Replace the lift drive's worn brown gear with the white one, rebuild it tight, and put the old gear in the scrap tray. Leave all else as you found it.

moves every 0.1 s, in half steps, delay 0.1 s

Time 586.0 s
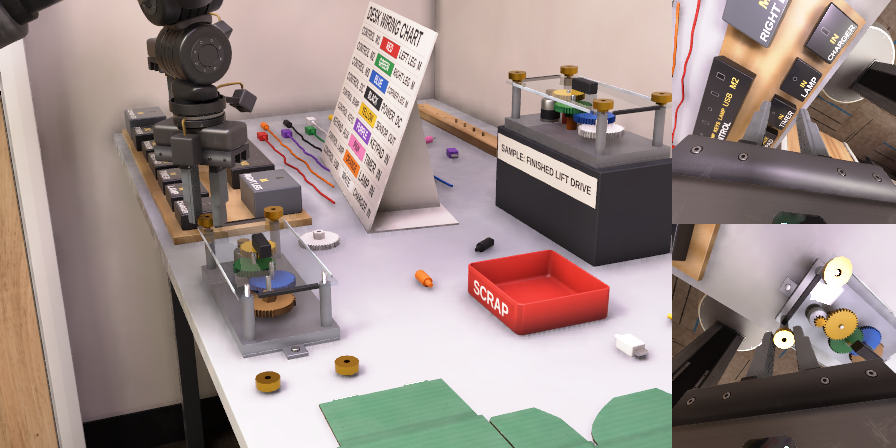C520 R458597525500600500595500468025e478496476 L441581601500600500421500439035e410491650

R500496500500402500500e496492502
R500496500500390500500e494488502
R500496500500388500500e496490502
R502496500500386500500e496492500
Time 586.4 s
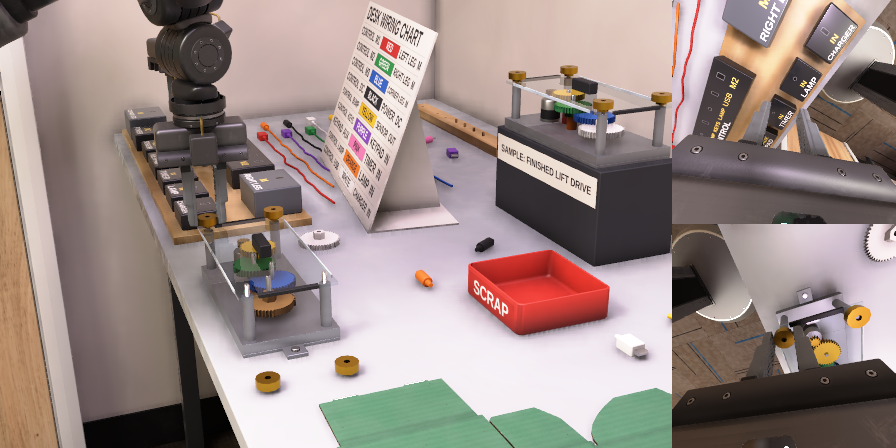C520 R458597525500600500589500545025e478495476 L441581601500600500421500439035e409491650

R502496500500386500500e496492500
R502496500500386498500e496492500
R502496500502388498500e498492500
R502496500502388500500e498492500
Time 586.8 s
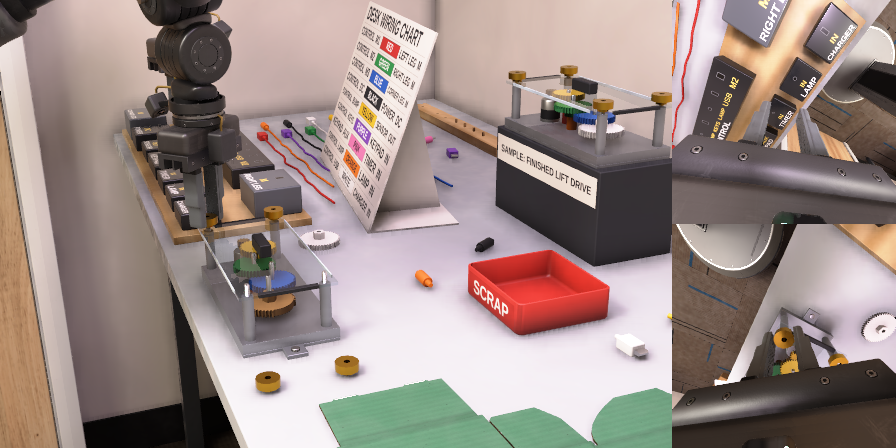C520 R458596524500600500530500596025e477494476 L441581601500600500421500439035e409491650

R502496502500386500500e496492500
R502496502500386498500e496494502
R502496502502386498500e496494500
R502496502502386500500e498492500
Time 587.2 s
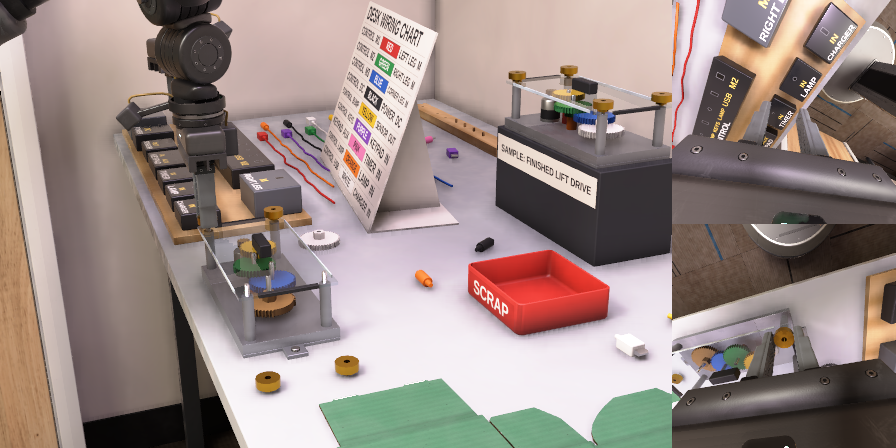C520 R458596524500600500461500592025e477494476 L441581601500600500421500439035e409491650

R500496502500386500500e496492500
R500496502500386500500e496494500
R500496500500388500496e498494498
R500498500502386500500e500494498
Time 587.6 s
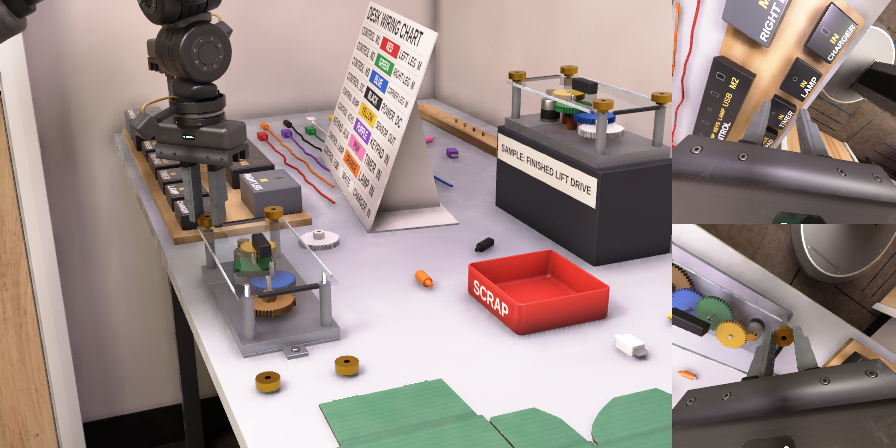C520 R458596525500600500406500535024e476492477 L441581601500600500421500439035e409491650

R502498500502388500500e498494500
R502496500500386500500
R502496500500388500500
R502496500500386500500
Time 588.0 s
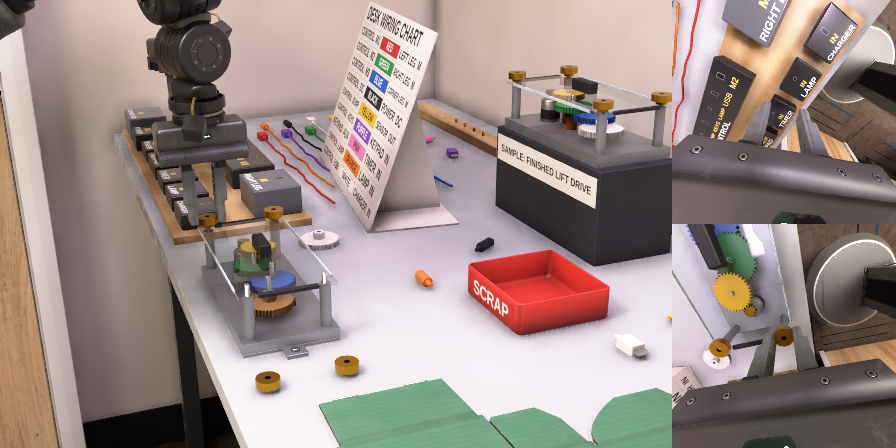C520 R458596525500600500415500448024e476492477 L441581601500600500421500439035e410491650

R502496502500386500500e494492502
R502496502500386500500e494488502
R502496502500392500500e496490502
R504496502500410500500e498494502
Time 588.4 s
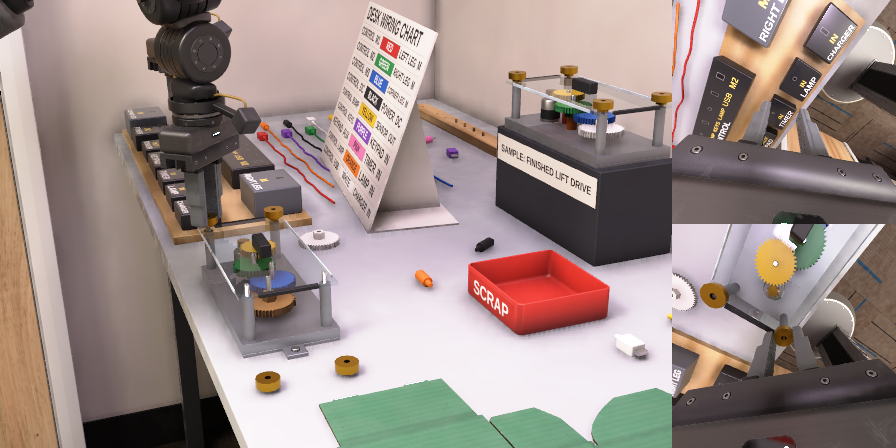C520 R458596524499600500469500405024e475491477 L441581601500600500421500439035e409491650

R504498502500434500500e498494500
R504498502500464498500e496496500
Re498498500
hold
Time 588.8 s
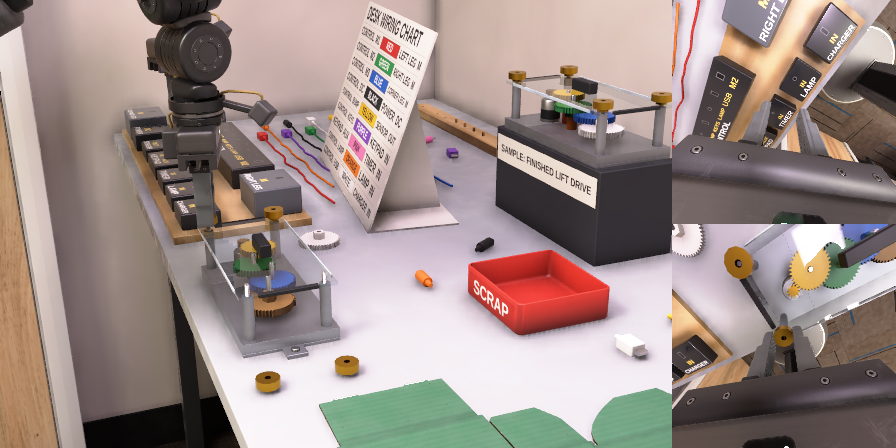C520 R458596524499600500509500400024e475490478 L441581601500600500421500439035e410491650

hold
hold
R500500500500500500500
hold
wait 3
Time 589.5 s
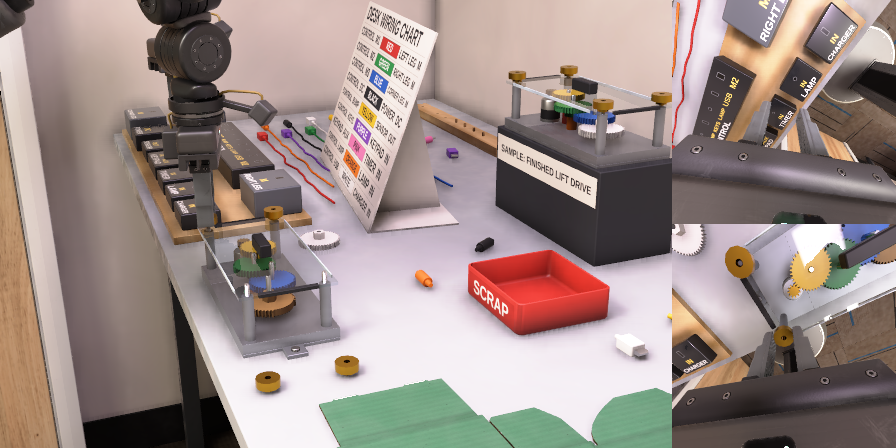C520 R458596524499600500510500400024e475490478 L441581601500600500421500439035e409491650

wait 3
R500500500500500500514
R500500500500500500508
hold
hold
R500500500500506500500
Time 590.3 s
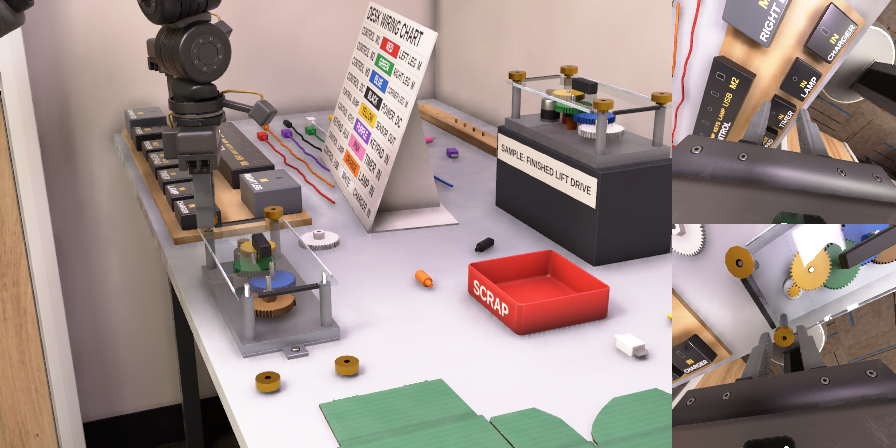C520 R458596524499600500510500400032e475490478 L441581601500600500421500439035e409491650

R500498500500526500500
R502496502500550498500
R502498502500578498500
R500500502502600500500e502502498
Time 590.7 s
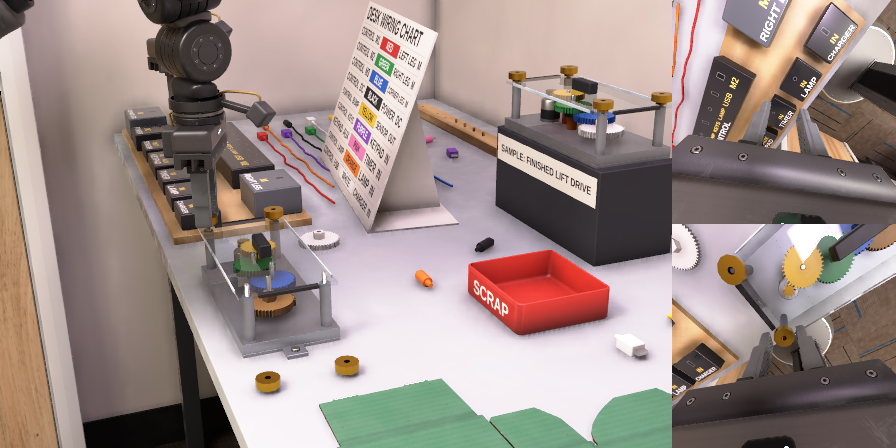C520 R458596525500600500485500401032e475491478 L441581601500600500421500439035e409491650

R500500500502610500500e502502496
R500498500500614500500e500502498
R500498500500612500500e502504500
R500500500500614500500e502504498
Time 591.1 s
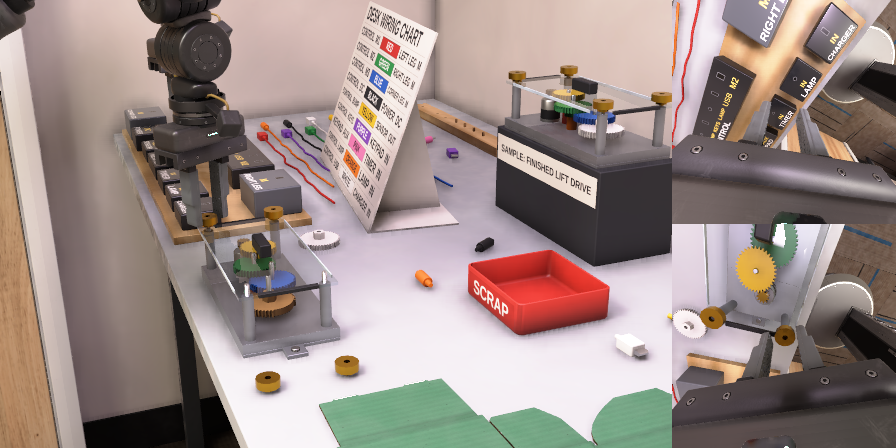C520 R458596525500600500420500441032e476491477 L441581601500600500421500439035e409491650

R500500500500612500500e502504498
R500502498500612500500e502506498
R500500498500614500500e502504498
R498500500500614500500e502504498
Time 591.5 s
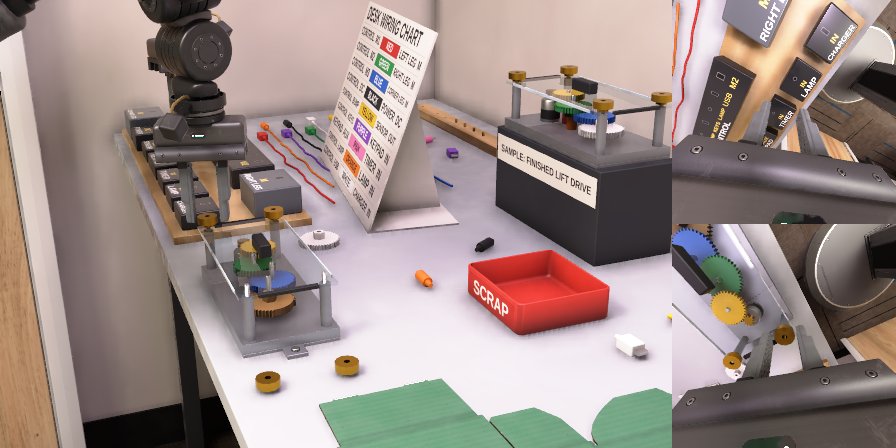C520 R458596525500600500400500506032e476492477 L441581601500600500421500439035e409491650

R498500500500614500500e502504500
R500500500500612500500e502504500
R500500500500614500500e504504500
R500500500500614500500e502504500
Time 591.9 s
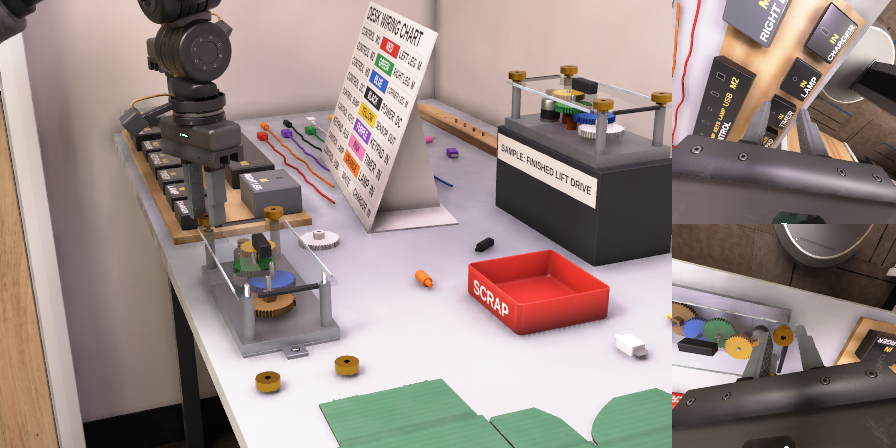C520 R458596525500600500436500577032e476493476 L441581601500600500421500439035e409491650

R500500500500612500500e502504498
R500500500500612500500e502504498
R500500500500612500500e502504500
R498500500500612500500e502504500
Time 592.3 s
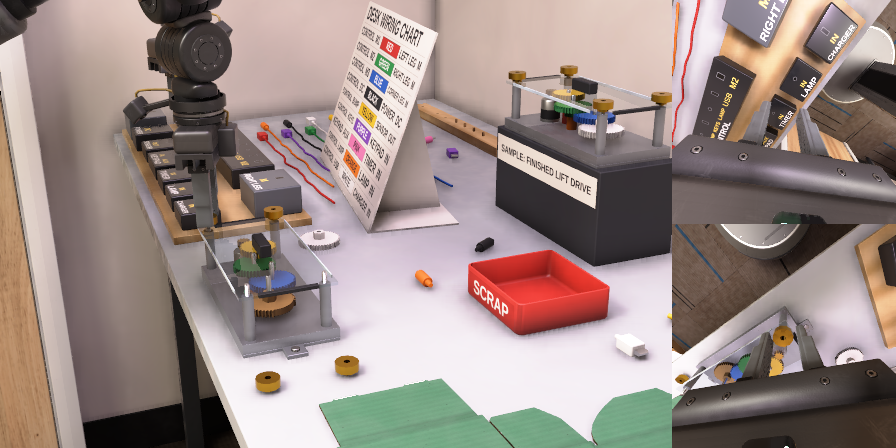C520 R458596525500600500511500599032e477494476 L441581601500600500421500439035e409491650

R498500500500614500500e502504500
R500500500500614500500e502504500
R500500500500612500500e502504498
R500500500500612500500e502504498
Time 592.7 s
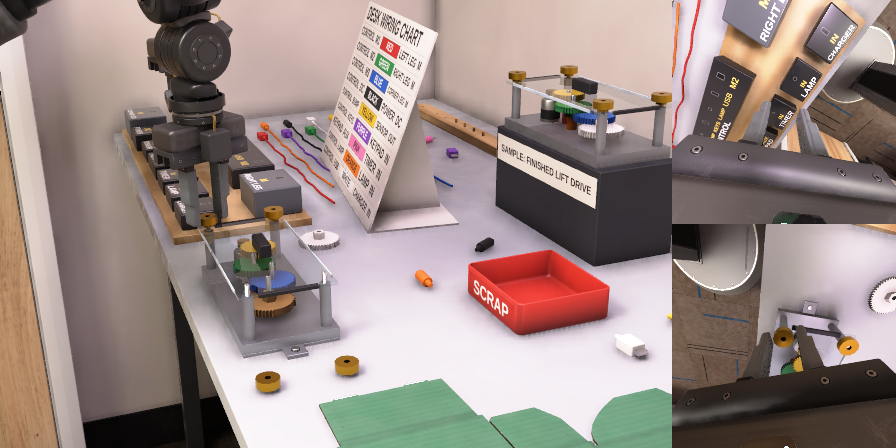C520 R458596525500600500585500553032e477495476 L441581601500600500421500439035e410491650

R500500498500614500500e502504498
R500500498500610500500e502504498
R500500500500588500500e502504498
R500500500500564500500e500502500
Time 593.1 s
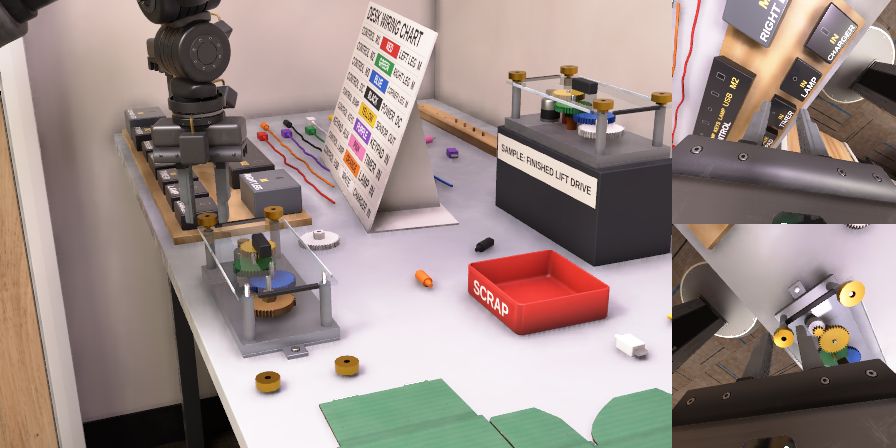C520 R458596524500600500599500486032e478495475 L441581601500600500421500439035e409491650

R500498500500532500500
hold
hold
R500500500500500500496
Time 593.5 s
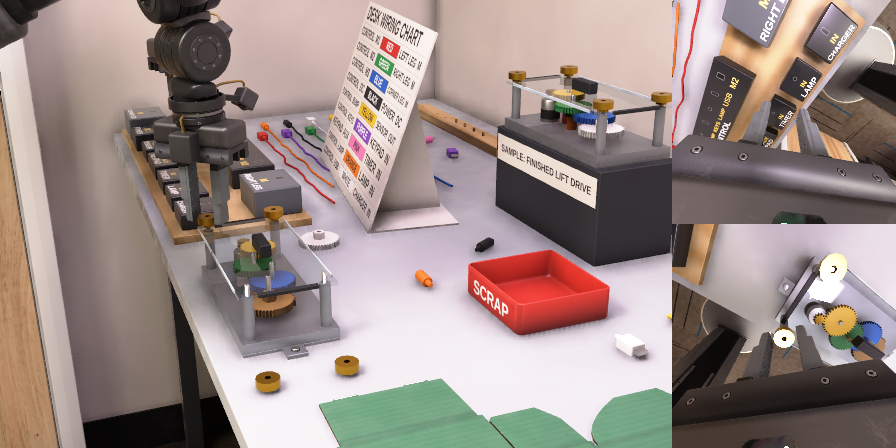C520 R458596525500600500591500458032e478495475 L441581601500600500421500439035e409491650

hold
hold
R500500500500500500496
hold
R500500500500500500496
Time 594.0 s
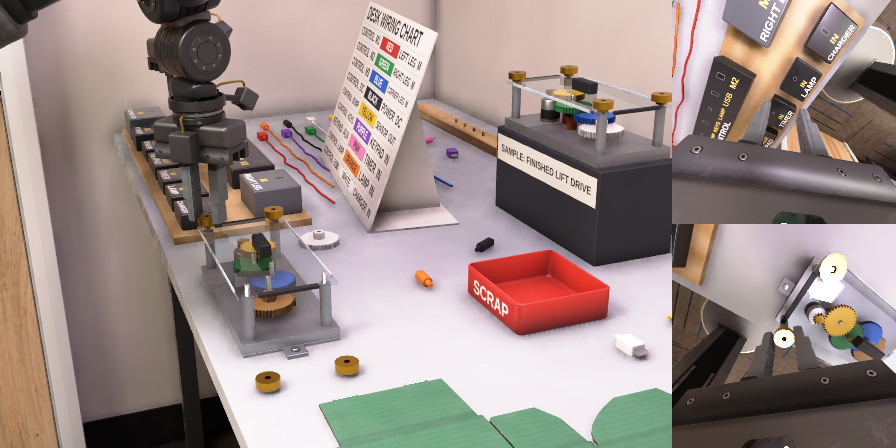C520 R458596525500600500591500458025e478496475 L441581601500600500421500439035e409491650

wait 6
R500502500
hold
hold
R500500500500478500500
R500500500500452500500
R500500500500422500500
R500500500500400500500e498494502
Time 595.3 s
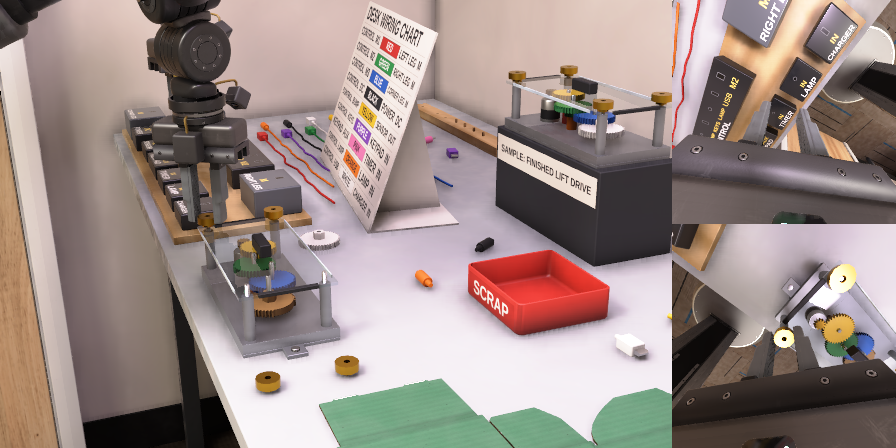C520 R458596525500600500598500479025e478496475 L441581601500600500421500439035e409491650

R500500500500388500500e496492502
R500498500500386500500e496494502
R502498500500388500500e498496500
R502498500500388500500e498494502
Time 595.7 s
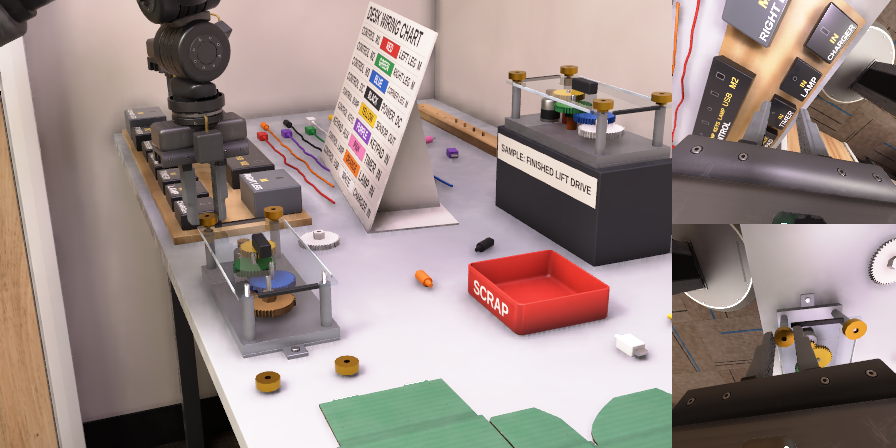C520 R458596525500600500584500554025e477495476 L441581601500600500421500439035e409491650

R502498500500388500500e498494502
R502498500500386500500e496494502
R502498502500386498500e496494502
R502498502500386498500e496494504
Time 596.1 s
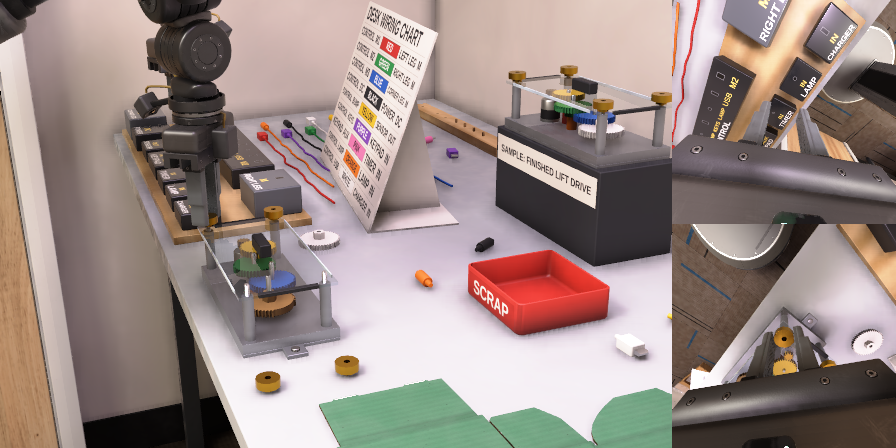C520 R458596524499600500519500598025e477494476 L441581601500600500421500439035e410491650

R502498502500388498500e496494502
R502498502500388500500e498494502
R502498502500386500500e498494502
R502498504500386500500e498494502
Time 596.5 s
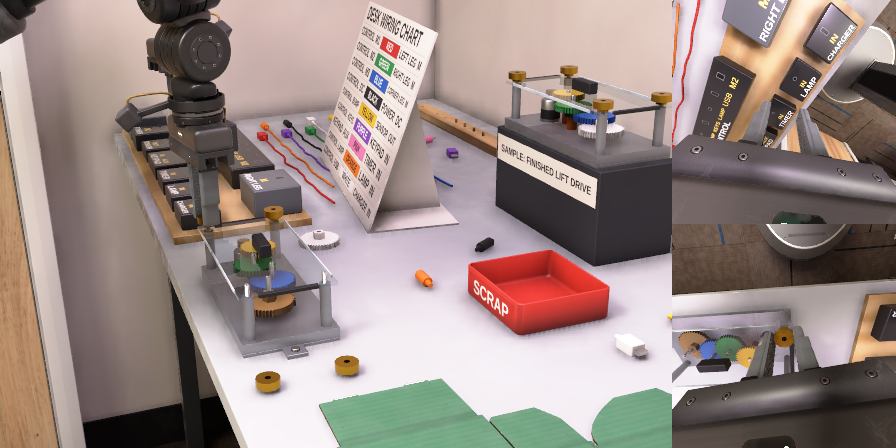C520 R458596524500600500443500582025e477493476 L441581601500600500421500439035e409491650

R502498504502388500500e496494500
R502498504502388500500e498494500
R502498504502386500500e498496500
R500498504502388500500e498496500
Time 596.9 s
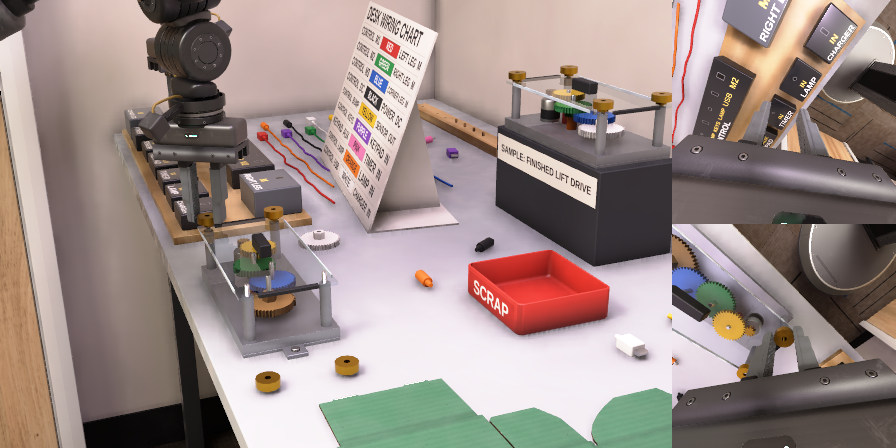C520 R458596524500600500401500515025e476492477 L441581601500600500421500439035e409491650

R500498504502388500500e498494500
R500498504502388500500e498496502
R500498504500386500500e498496502
R500500504500386500500e496496502
